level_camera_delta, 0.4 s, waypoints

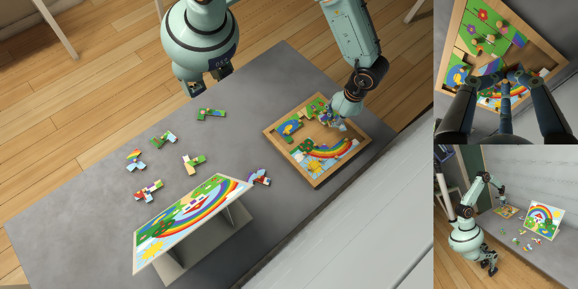R 399 847 486, -1 100 0, 65 0 -76, 7, tips 0 -12 146, 10 5 147, -11 6 146. Base. Camera 932, -2 91 42, 100 2 0

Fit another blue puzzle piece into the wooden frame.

R555502476500467499493t500505498i493496497m506496496 B500500500
